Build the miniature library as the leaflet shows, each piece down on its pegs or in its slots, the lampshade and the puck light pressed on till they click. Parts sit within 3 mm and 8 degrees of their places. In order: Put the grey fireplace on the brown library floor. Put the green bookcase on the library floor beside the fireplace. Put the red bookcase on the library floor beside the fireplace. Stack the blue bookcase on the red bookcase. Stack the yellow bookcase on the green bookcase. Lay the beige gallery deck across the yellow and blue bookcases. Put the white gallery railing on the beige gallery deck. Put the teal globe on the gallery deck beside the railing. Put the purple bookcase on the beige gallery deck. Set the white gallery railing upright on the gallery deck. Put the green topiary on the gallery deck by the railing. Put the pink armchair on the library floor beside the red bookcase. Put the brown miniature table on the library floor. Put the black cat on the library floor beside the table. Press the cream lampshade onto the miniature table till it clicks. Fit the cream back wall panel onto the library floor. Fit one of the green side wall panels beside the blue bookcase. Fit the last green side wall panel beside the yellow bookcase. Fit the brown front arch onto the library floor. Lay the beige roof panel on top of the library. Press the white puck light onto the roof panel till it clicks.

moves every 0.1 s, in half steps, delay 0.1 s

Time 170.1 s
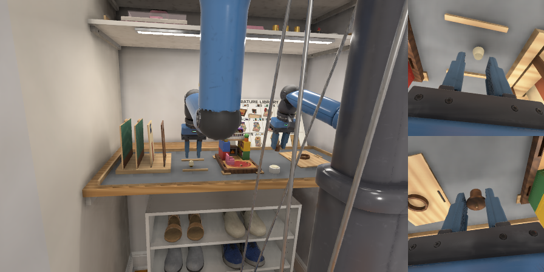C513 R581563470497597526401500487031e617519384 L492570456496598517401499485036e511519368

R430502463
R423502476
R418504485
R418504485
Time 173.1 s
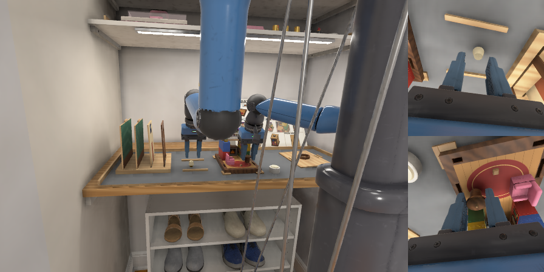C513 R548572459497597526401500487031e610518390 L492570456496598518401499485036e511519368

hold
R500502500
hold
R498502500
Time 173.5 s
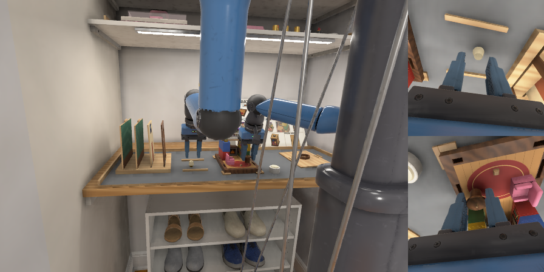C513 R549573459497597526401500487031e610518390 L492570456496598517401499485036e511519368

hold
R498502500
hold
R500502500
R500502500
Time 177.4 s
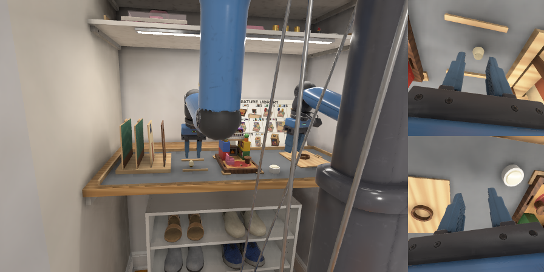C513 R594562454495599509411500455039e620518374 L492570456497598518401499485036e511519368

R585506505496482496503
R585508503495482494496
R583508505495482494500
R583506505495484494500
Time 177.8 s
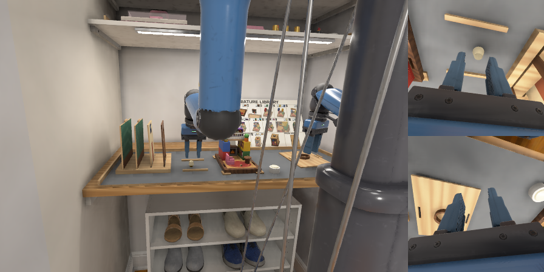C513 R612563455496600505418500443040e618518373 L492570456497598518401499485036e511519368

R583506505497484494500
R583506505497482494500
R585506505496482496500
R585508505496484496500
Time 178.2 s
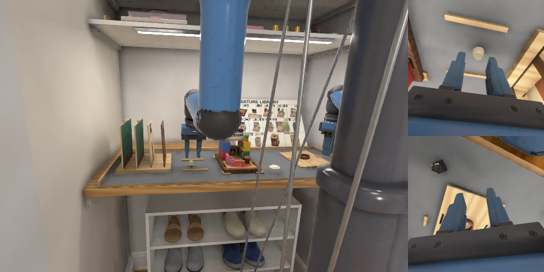C513 R631565456498600502426500433035e616518377 L492570456497598518401499485036e511519368

R569516503498488496503
R549524503498494496500
R530524503
R519518504
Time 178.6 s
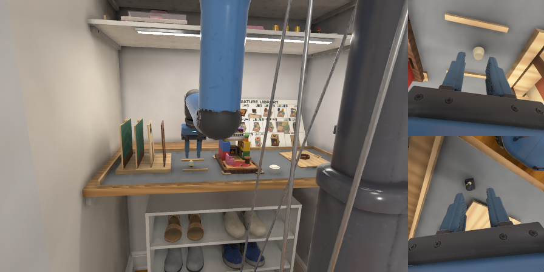C513 R646568457499600499433499426035e617519383 L492570456496598517401499485036e511519368

R508508503502500498503
R502502500500500498496
R500500498500500500500
hold
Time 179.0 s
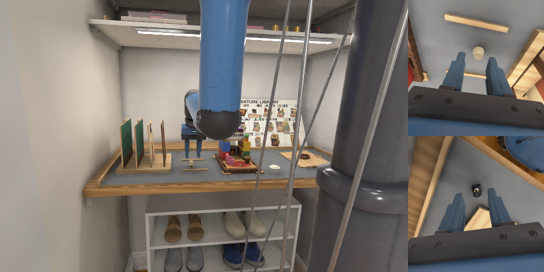C513 R648571457500600499433500426034e618519384 L492570456496598517401499485036e511519368

hold
hold
R500502500
R500506500
R500510500500500500496
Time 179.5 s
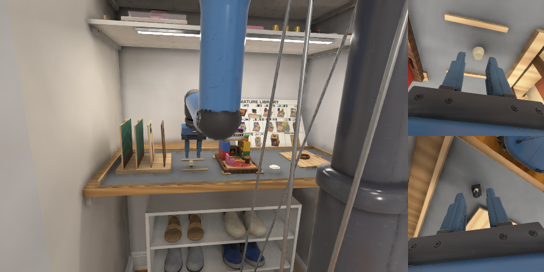C513 R648571457500600499433500426034e618519384 L492570456496598517401499485036e511519368

R500512500
R500510500
R500510500
R500510500
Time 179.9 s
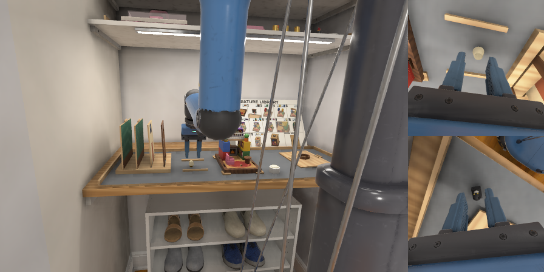C513 R648574457500600499433500426030e618519384 L492570456496598517401499485036e511519368

R500510500
R498510498
R498510498
R500510500500500500503
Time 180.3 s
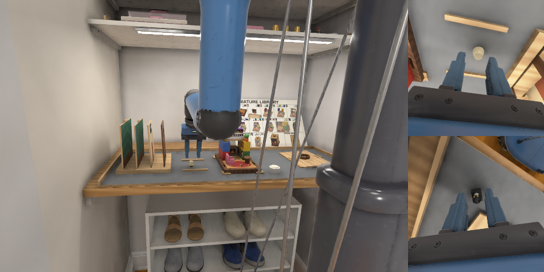C513 R648576457500600499433500426030e617519383 L492570456496598517401499485036e511519368

R502510500
R502510500
R500510498
R500510498500498500496
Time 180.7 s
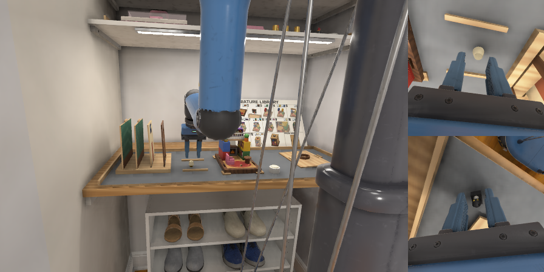C513 R648578457500600499433500426033e617519383 L492570456496598517401499485036e511519368

R500510500
R500508500
hold
hold
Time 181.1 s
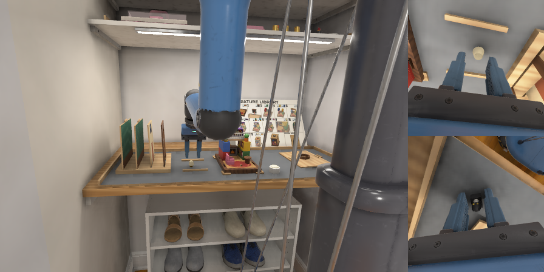C513 R648580457500600499433500425029e617519383 L492570456496598517401499485036e511519368

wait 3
R500498500500500500496
hold
hold
R500500500
hold
R500500500500500500496
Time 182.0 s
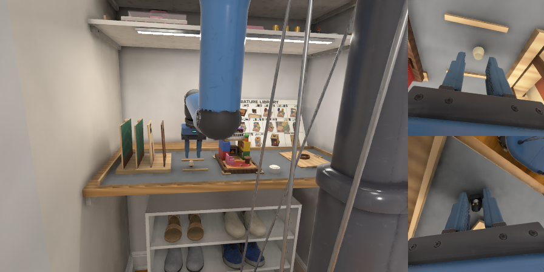C513 R648580457500600499433500425025e617519383 L492570456496598517401499485036e511519368

hold
R500500500500500500496
hold
R500500500500500500496
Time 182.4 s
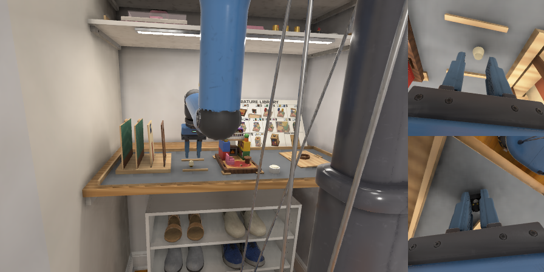C513 R648580457500600499433500425017e617519383 L492570456496598517401499485036e511519368

hold
hold
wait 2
R500488500
R498472500
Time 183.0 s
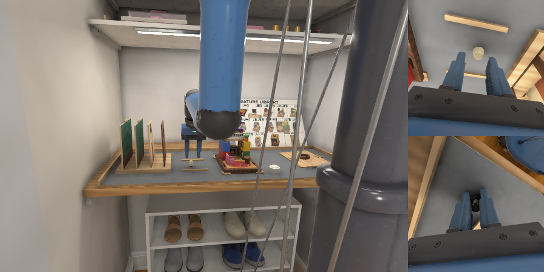C513 R648580457500600499433500425017e617519383 L492570456496598517401499485036e511519368

R498454500
R496442500500502500500
R478444498500506500500
R455456495500510500500
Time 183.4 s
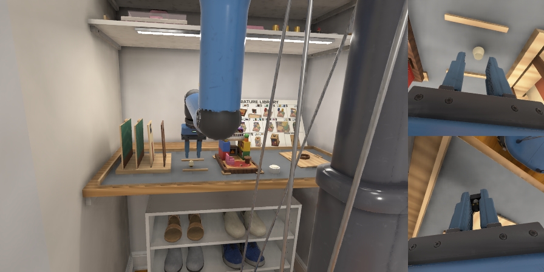C513 R647569457500600500432500426017e617519383 L492570456496598517401499485036e511519368

R433476491500516500500
R417492491500520500500
R410498490500522502500
R411498492500522502500
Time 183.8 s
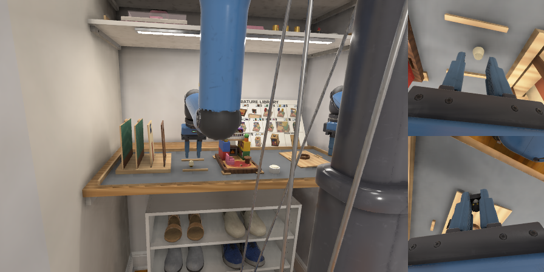C513 R631565455501600500423501436017e616518378 L492570456496598517401499485036e511519368

R411498492500522502500
R411498492500522502500
R413498491500522502500
R413494493500522502500
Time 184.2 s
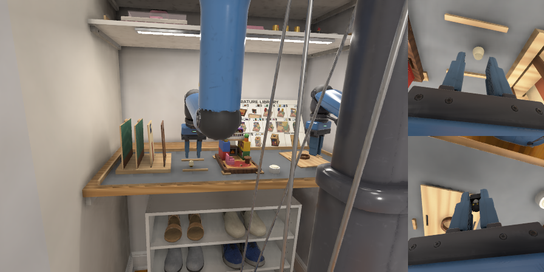C513 R611564453501600500414501450017e618518375 L492570456496598517401499485036e511519368

R411494494500520502500
R411494492500520502500
R409494492500522502500
R409496494500522502500
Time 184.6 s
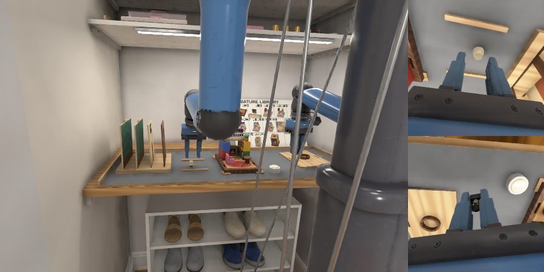C513 R592563451501600500407501464017e620518377 L492570456496598517401499485036e511519368

R411498496500520502500
R411498496500518502500
R411502496498514502500
R411504496498510502500
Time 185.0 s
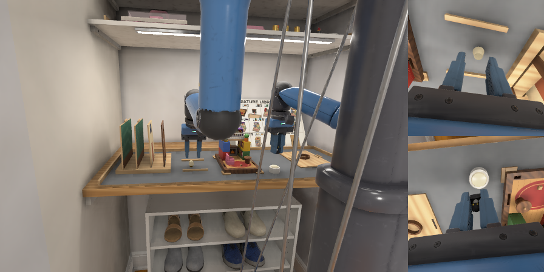C513 R572562450501600501402501478017e617519384 L492570456496598517401499485036e511519368

R407504498500508502500
R407504500500506502500
R411506500500506500500
R419512497500508500500
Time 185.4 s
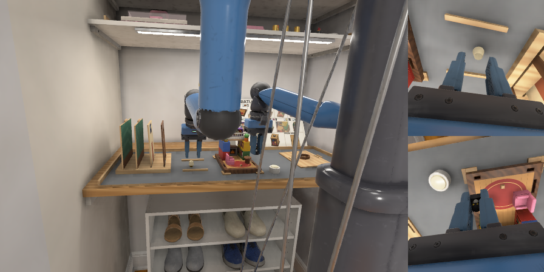C513 R552564449501600500401501484017e609518392 L492570456496598517401499485036e511519368

R443528498
R472542503
R489538505
R496526502500500502500
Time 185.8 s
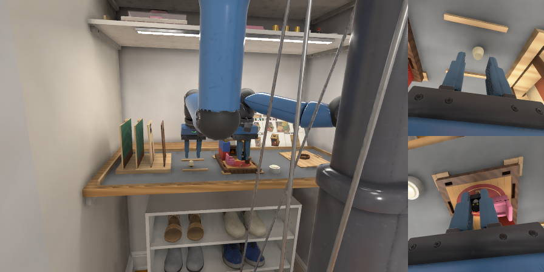C513 R541571449501600500401501487017e601516397 L492570456496598517401499485036e511519368

R500512502
hold
hold
hold
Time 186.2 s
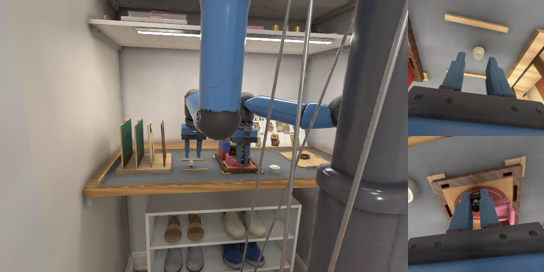C513 R541573450500600500401500487017e601516397 L492570456496598517401499485036e511519368

R500502498
R498504498
R498506498500498500500
R500504498
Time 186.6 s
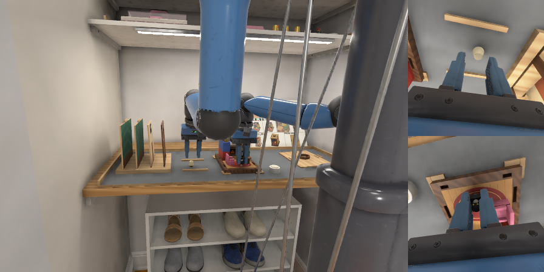C513 R541574449501600500401501486017e601516397 L492570456496598517401499485036e511519368

hold
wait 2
R500500500
R500502500
R500504500
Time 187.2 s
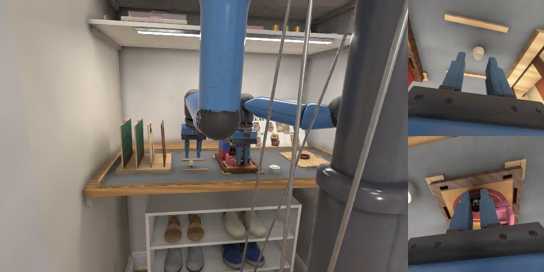C513 R541574449500600500401500486017e601516397 L492570456496598517401499485036e511519368

hold
R500502500
R500504500
R500504500
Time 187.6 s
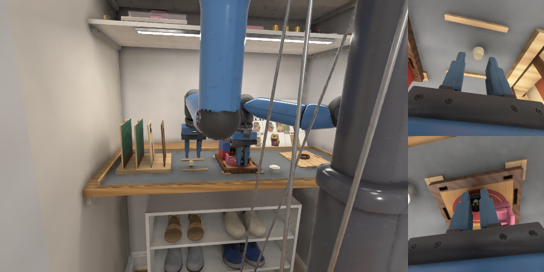C513 R541575449500600500401500486017e601516397 L492570456496598518401499485036e511519368

hold
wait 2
R500504500
hold
R500502500
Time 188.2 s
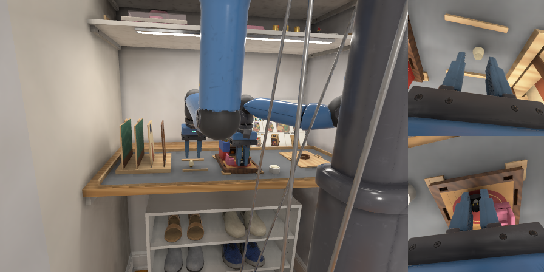C513 R541575449501600500401501486017e601516397 L492570456496598518401499485036e511519368

hold
R500500500
R500502500
R500504500
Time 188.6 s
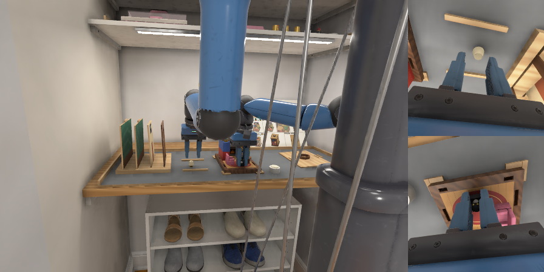C513 R541576449500600500401501486017e601516397 L492570456496598517401499485036e511519368

R500504500
hold
hold
R500500500
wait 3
R500500500500500500515
R500500500500500500510
hold
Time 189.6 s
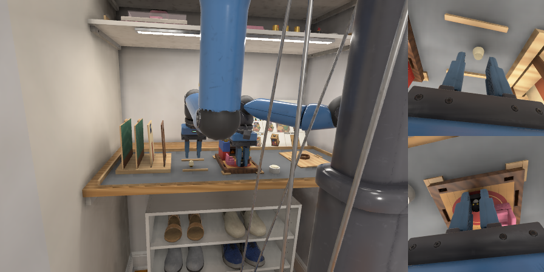C513 R541576449500600500401500486017e601516397 L492570456496598517401499485036e511519368

hold
hold
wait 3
R500490500 L498502500
R500476500 L496506500
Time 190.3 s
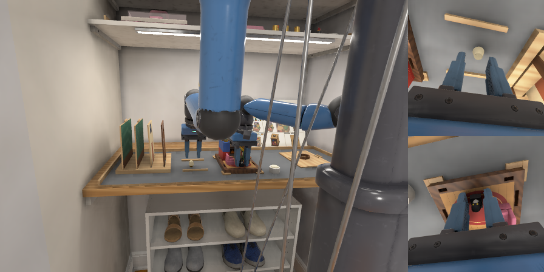C513 R541576449500600500401500486027e601516397 L492570456496598517401499485036e511519368

R500456500 L496508502498502498500
R506442499500500500503 L496510502496502498503
R525446503 L496512504496500498500
R547460509500500500507 L498514504496500498500
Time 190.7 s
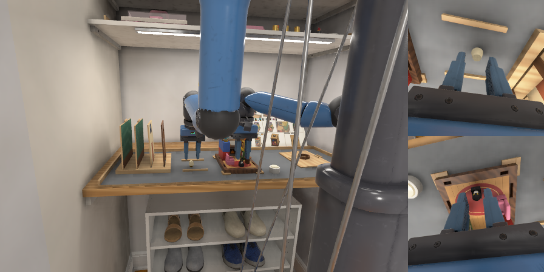C513 R541567449500600500401500486027e601516397 L491572457497599516401500486036e510519369

R568476513502500502500 L498512504496500498496
R580484515504500502508 L498512502496500500500
R583490519504500500500 L498514502
R583492519504498500505 L498516502
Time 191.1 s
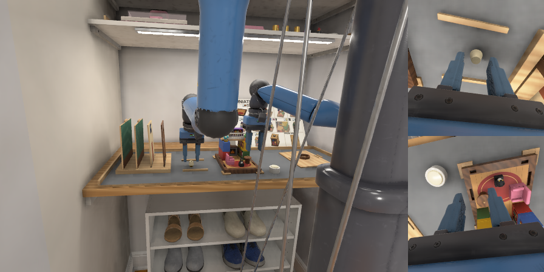C513 R555560452499600502401499486039e609518393 L490575458498599513401500486035e510518372

R583492519504498500500 L498514502
R583494519504500500504 L498516500
R581494521504500500500 L498514500
R579494528504500498505 L500510500
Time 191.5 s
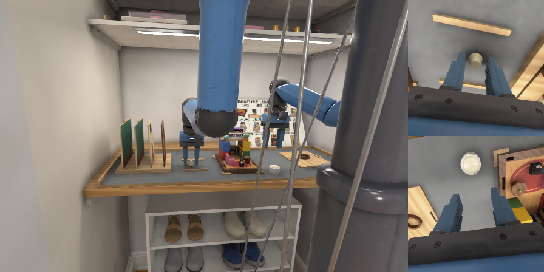C513 R573559456498600505401499485048e615518387 L490579458498599512401500486035e509518373

R575494538 L502508500
R570496551502500500504
R567498557 L500502500
R567498559502500498505
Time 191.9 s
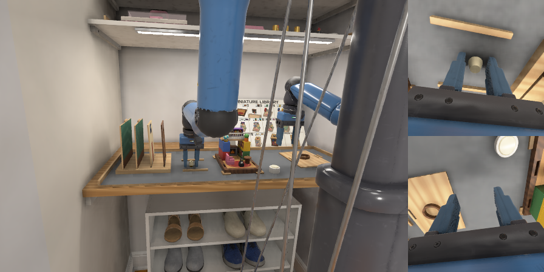C513 R592557466498600507401499485057e616518389 L490581458498599513401500486035e509518373

R567498559
R567498559502500498505
R563500558
R561500558500500500504
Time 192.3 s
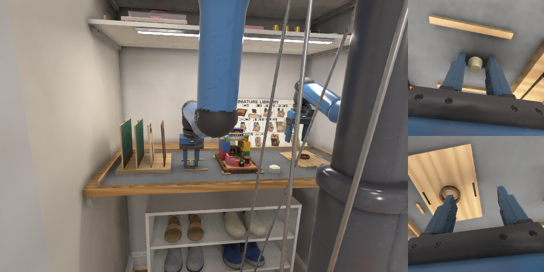C513 R605557477498600507401499485067e616518396 L490581458498599513401500486035e509518373

R561498558
R560496556502500500503
R554496548
R544498537
